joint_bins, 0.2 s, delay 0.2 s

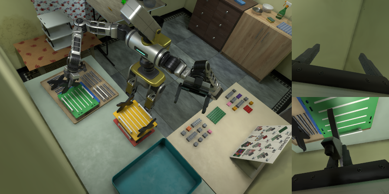R joints 92 58 -102 105 66 -65 58, 521 -281 209, 42 -4 -91, 9 100 0, 12. L joints 145 92 -87 116 -117 80 -146, 393 490 653, 93 34 -17, -34 94 0, 110. Torso joints 478. Base. Camera 875 558 1268, -51 -30 -81, -64 76 12

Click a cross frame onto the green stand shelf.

124 102 125 123 120 124 151 0 128 129 128 129 128 128 128 255 129 128 128 128
